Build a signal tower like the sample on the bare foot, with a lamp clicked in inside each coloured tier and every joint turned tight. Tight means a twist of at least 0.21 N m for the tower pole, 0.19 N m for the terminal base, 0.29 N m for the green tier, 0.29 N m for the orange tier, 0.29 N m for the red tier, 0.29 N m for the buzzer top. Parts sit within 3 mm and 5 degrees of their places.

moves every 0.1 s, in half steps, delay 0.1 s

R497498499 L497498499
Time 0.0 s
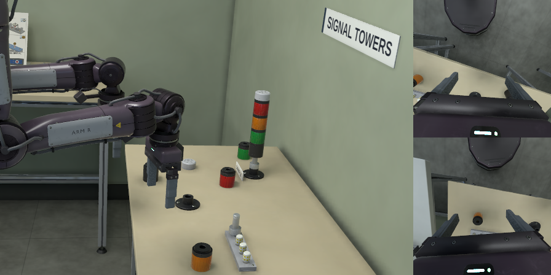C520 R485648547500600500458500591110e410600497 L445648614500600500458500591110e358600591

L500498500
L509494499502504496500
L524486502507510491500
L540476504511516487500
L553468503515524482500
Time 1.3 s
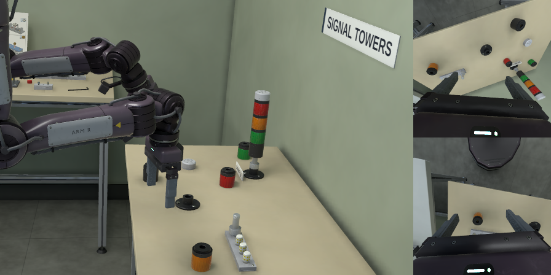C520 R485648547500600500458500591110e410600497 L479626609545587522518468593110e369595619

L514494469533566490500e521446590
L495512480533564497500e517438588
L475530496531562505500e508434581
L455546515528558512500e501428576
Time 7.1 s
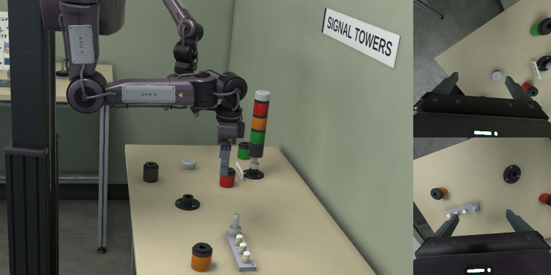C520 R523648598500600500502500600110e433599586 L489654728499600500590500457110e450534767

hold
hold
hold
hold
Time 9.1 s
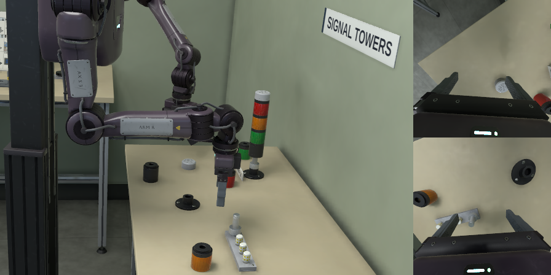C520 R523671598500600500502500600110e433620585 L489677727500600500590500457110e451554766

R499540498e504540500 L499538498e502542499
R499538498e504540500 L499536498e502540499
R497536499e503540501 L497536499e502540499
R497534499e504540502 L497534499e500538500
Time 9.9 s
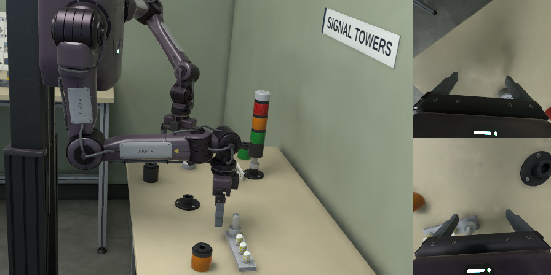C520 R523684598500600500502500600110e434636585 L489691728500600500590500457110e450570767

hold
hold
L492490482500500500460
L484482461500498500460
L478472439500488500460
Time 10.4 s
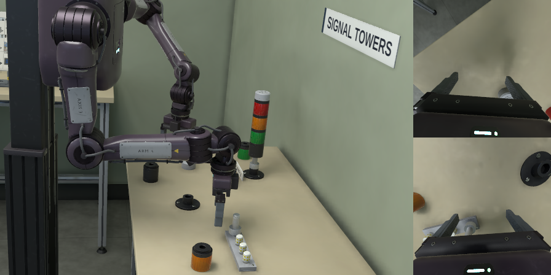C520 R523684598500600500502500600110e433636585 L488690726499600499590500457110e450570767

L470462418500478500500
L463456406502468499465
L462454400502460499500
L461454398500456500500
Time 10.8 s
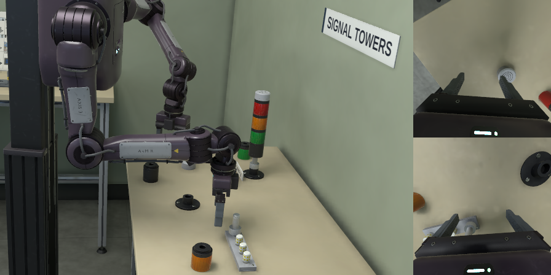C520 R523684598500600500502500600110e433636585 L483682709500600500596500472074e454572765

L461456398500456500500e583522456
L461464402501460502500
L466470411501464502500
L470484425500474500500
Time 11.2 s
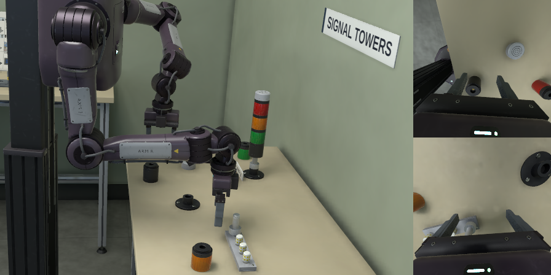C520 R523684598500600500502500600110e434636585 L474673687500600500600500503068e471577756

L475498443500482500500e559518439
L483510464e542506457
L492516482e523500477
L496510493
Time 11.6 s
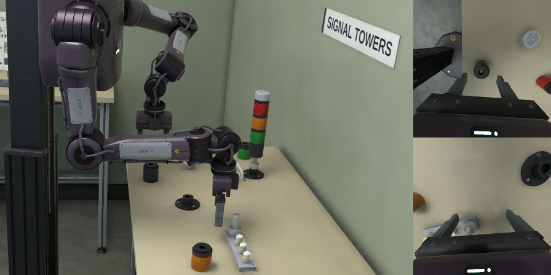C520 R523684598500600500502500600110e433636585 L469672674500600500599500517068e484582743

hold
hold
hold
hold
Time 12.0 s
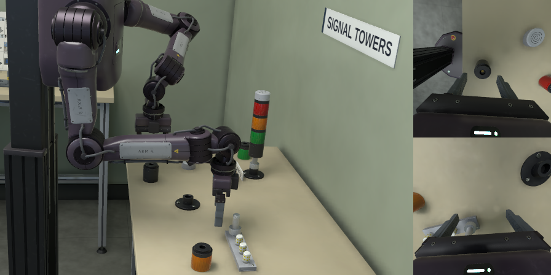C520 R523684598500600500502500600110e433636585 L469674674500600500598500517068e485582742

L500500500
hold
hold
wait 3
Re507500508
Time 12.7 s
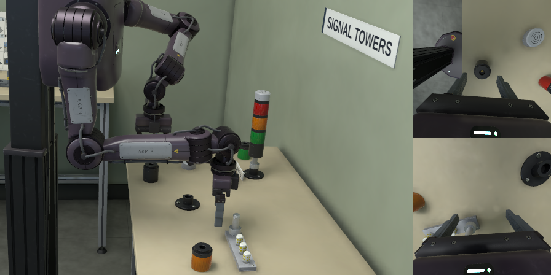C520 R523684598500600500502500600110e433636585 L469674674500600500598500517068e485582742

R495494499
R479480501
R464466498499500491500e462500506
R459450497498500464500
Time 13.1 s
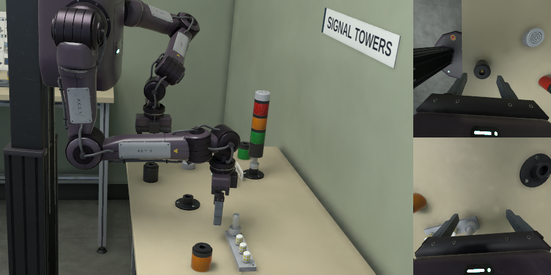C520 R521683598500600500502500600110e432636587 L470674674500600500598500517068e485582742

R457440498498500445500
R461448500499500452500
R473464502500500465500
R484472500502500471500
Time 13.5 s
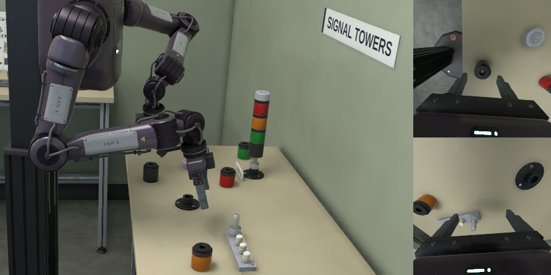C520 R512671598531595498502501600110e412634570 L469674674500600500599500517068e485582742

R485474502502498476500
R478476502500498484500
R475478501
R483484503502500499500
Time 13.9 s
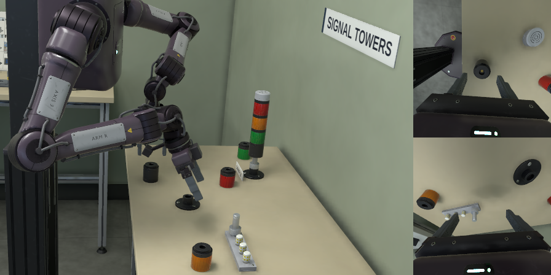C520 R508665598547588499502501600110e412623542 L470674674500600500598500517068e485582742

R492494502
hold
hold
hold
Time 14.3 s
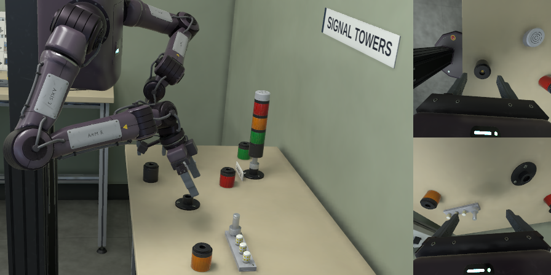C520 R506663598548588499502500600110e411622541 L469674674500600500598500517068e485582742

R498498501
R501496506499496498500
R506494515500492496500
R513494522501488495500
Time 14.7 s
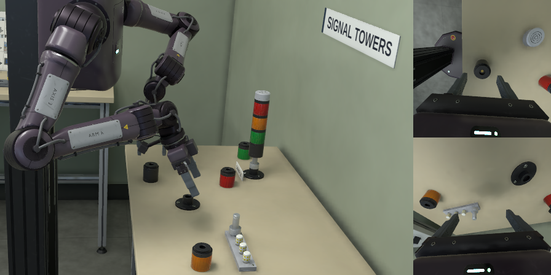C520 R507663599548588500501500600110e411622541 L469674674500600500598500517068e485582742

R517490529500484493500
R520486537499480491500
R522484545500474488500
R522484552500470488500
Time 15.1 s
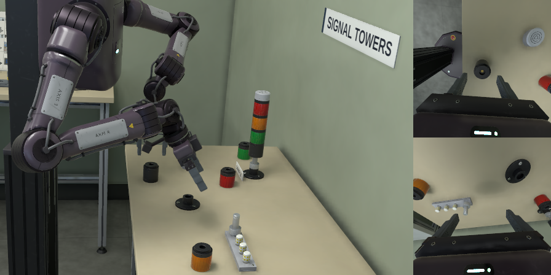C520 R511661605552585506489500599110e416623540 L469674674500600500598500517068e485582742

R522482557499466487500e545502494
R519480561498464485500
R518482562495460484500e555494491
R514482564495458484500e559492490
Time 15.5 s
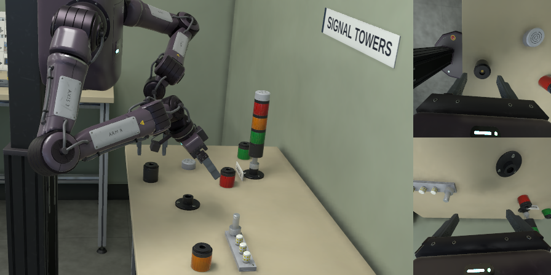C520 R516657617558580519464504593110e426623539 L469674674500600500598500517068e485582742

R511484561495456484500e561488489
R504488558491452484500e564484490
R501492553489452486500e566478489
R497498546487452487500e565472487
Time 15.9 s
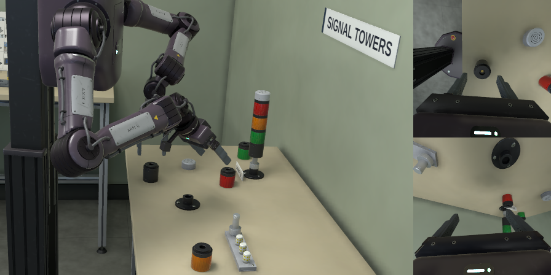C520 R519654631558574535436515575110e440620537 L469674674500600500598500517068e485582742

R493504535485450486500e565464487
R492510521482450490500e564460486
R491514508479452492500e562456487
R492518495477454493500e557450487
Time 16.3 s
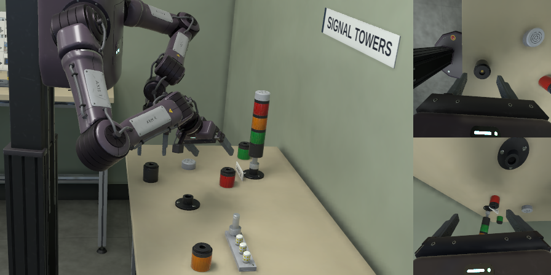C520 R518655639550573546415530544110e454612534 L469674674500600500598500517068e485582742

R493522481476456495500e553446487
R496524465474460499500e550442487
R499524452472464500500e544442488
R504522440473466502500e539438487
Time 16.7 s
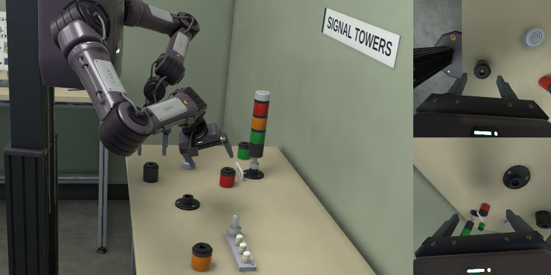C520 R517660635537581546408538507110e466600530 L469674674500600500598500517068e485582742

R505518430473470505500e532438488
R506512420474476506500e526436489
R509508413474480506500e522436490
R509502409473482509500e517440490
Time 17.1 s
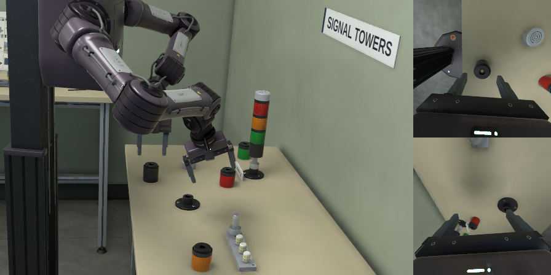C520 R518664620525590536408534478110e472586527 L469674674500600500598500517068e485582742

R508494407476486510500e512442493
R507490410478490510500e507446491
R505486411478494510500e507450496
R503482415481496511500e501458495
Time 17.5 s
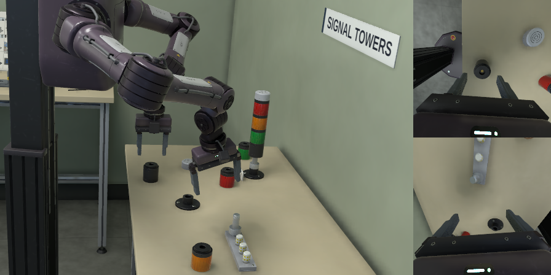C520 R521664599515597521410522463110e474573524 L469674674500600500598500517068e485582742

R503478422483498510500e499460494
R501478430484498509500e501462497
R497478437489500509500e498468497
R497478444491502508500e496472498 Le502498499
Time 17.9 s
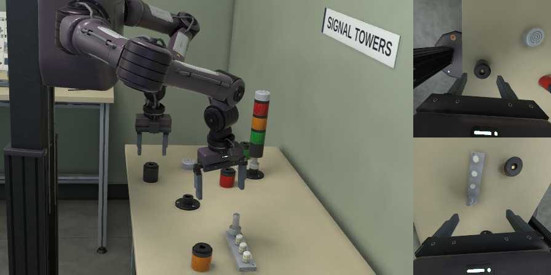C520 R522660581507599508410510458110e473564522 L469674674500600500598500517068e485582742

R498480453492502507500e496476498
R495482461492502507500e501480502
R496484470493502504500e501484502
R495488480495502503500e500492500
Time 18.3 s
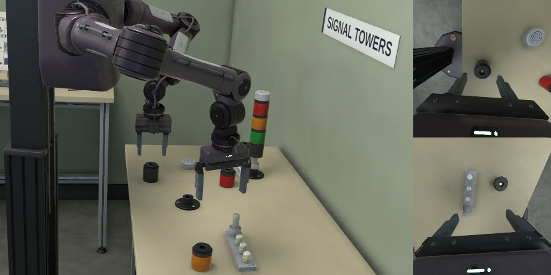C520 R522656570502600502409502459110e471558521 L469674674500600500599500517068e485581742

R496492489e500494500
R499496494
hold
hold
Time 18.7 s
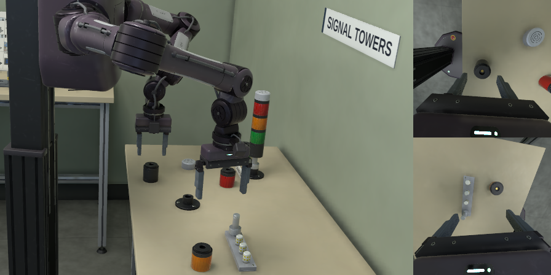C520 R521654567500600500408500460110e471557521 L469674674500600500598500517068e485582742

hold
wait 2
R497498502
R495496503
hold
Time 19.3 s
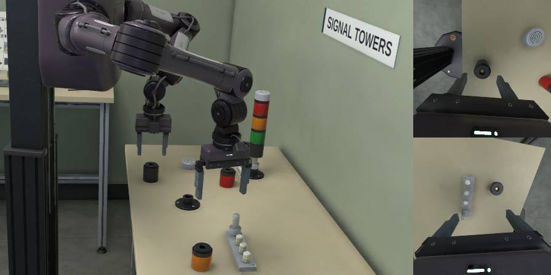C520 R521654567500600500408500460110e471557521 L469674674500600500598500517068e485582742

hold
hold
R506508515500500500460
R518518531500496500460
R529530550500478500460
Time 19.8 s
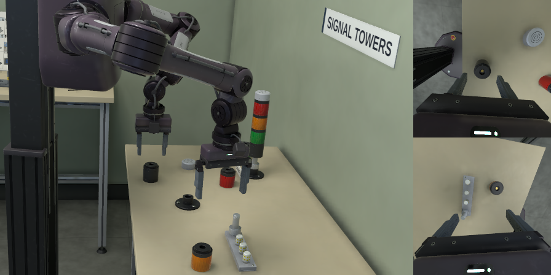C520 R522655568500600500408500460110e472557522 L469674674500600500598500517068e485582742

R539538563500458500500
R538544564500446500460
R535544559500442500461
R527544547499452498500e548514558
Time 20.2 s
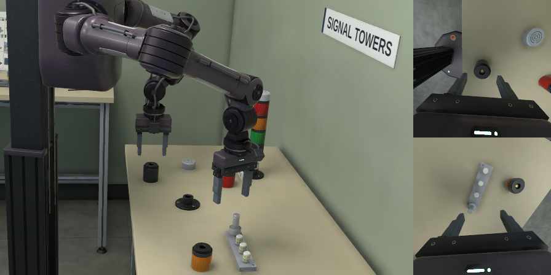C520 R530663580499600500423499436076e484560533 L470674674500600500598500517068e485582742

R520540534501468497500
R509532520502484499500
R502524508
R499512503
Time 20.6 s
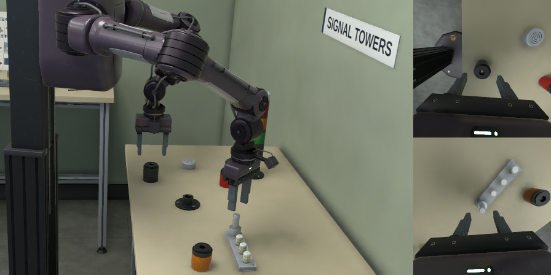C520 R535672589499600500442499418051e492563542 L469674674500600500598500517068e485582742

hold
hold
hold
R500498500
hold
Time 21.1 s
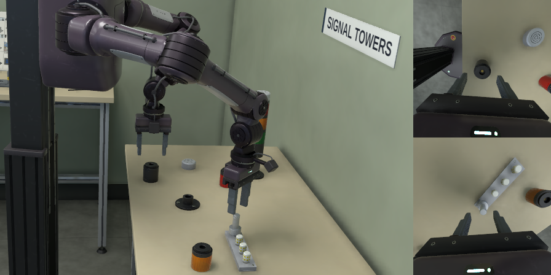C520 R535674589500600500442500418051e492564543 L469674674500600500598500517068e485582742

R497506499
R496518498499498498500
R495534496
R496548498
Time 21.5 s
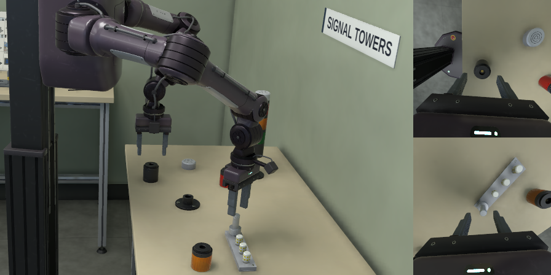C520 R535676589500600500443500418051e492565543 L469674674500600500598500517068e485582742

R497554499
R498548501
R497536499
R497524499
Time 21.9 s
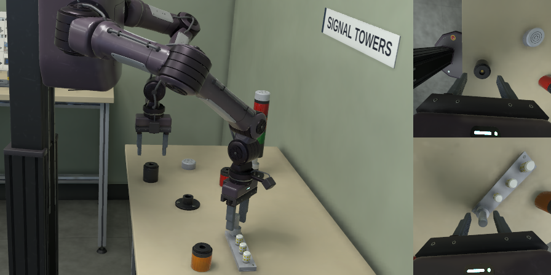C520 R535687588500600500443500418051e493572546 L469674674500600500598500517068e485582742

R497512499500500500460
R498504501500500500460
R498500501500500500460
hold
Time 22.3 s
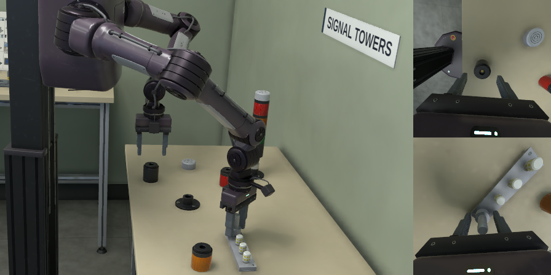C520 R534691588500600500443500418051e493574547 L469674674500600500598500517068e485582742

R497498499500500500460
R497498499500500500469
hold
hold
hold
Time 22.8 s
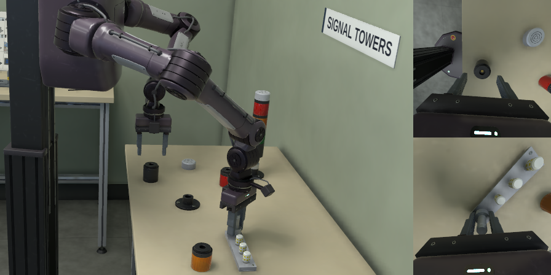C520 R534691588500600500443499418031e493574548 L469674674500600500598500517068e485582742

hold
hold
hold
R499498498
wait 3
R497476499
R497454502502496499500
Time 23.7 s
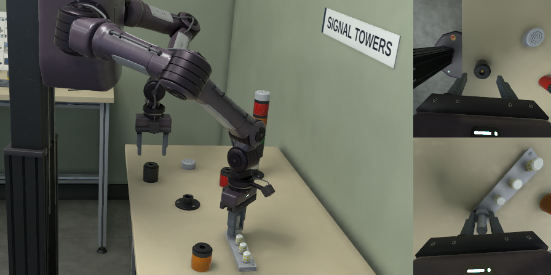C520 R534691588500600500443499418031e493574547 L469674674500600500598500517068e485582742

R492444510500468500500e501456495
R484444516498436501500e509450507
R479450531500418500500e508456509
R470462539500410500500e509462516
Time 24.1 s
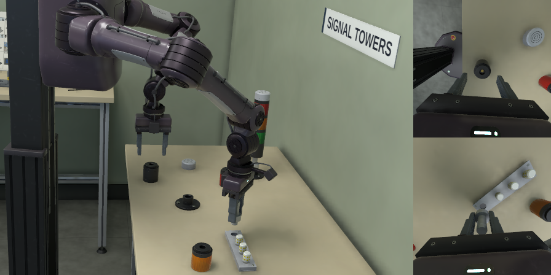C520 R533680590500600500466500406031e493565545 L469674674500600500598500517068e485581742

R467472543500406500500e514464527
R467480543500408500500e511480523
R465486544500408500500e509494520
R465490544500406500500
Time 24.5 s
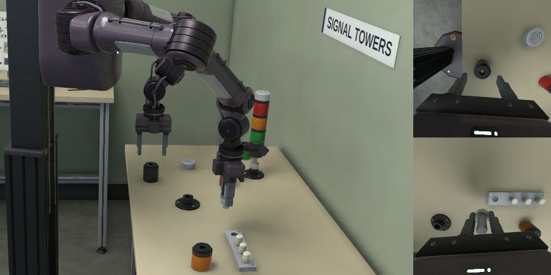C520 R526674599500600500535500406031e495558549 L469674674500600500598500517068e485581742

R467494543500406500500
R467496543501406502500e511506526
R467496543501406502500e507522517
R467498543500408500500e511510526
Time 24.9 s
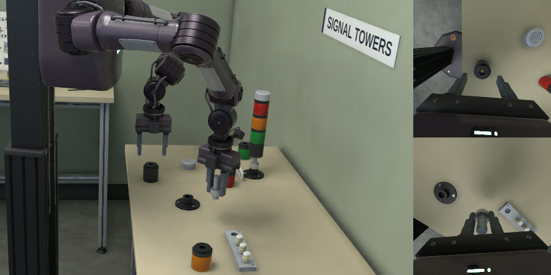C520 R519672609500600500588500453031e498557554 L469674674500600500598500517068e485582742

R467500543500408500500e513500539
R467502543500406500500e512504537
R464502545500406500500e512502540
R465504546502406499500
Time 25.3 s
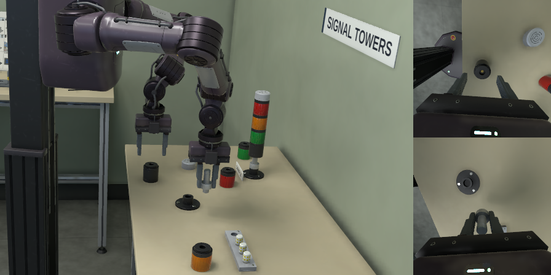C520 R512673618500600500597500523031e500558561 L469674674500600500598500517068e485581742

R465508546500408500500
R465512546500412500500
R468518540500426500500
R476524530500442500500
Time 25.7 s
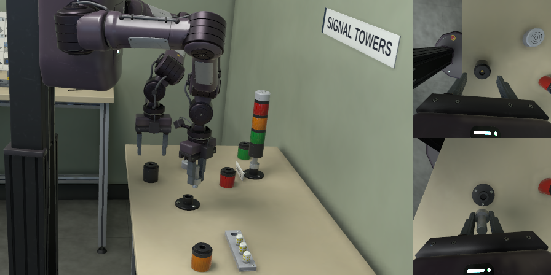C520 R505675629500600500559500581031e503557573 L469674674500600500598500517068e485581742

R485526518500468500500
R491524508
R496514500
hold
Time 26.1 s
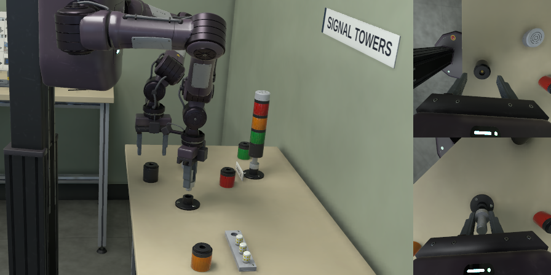C520 R501680634500600499534501594031e503559580 L469674674500600500598500517068e485581742

hold
hold
R497510499500498500500
R499520498
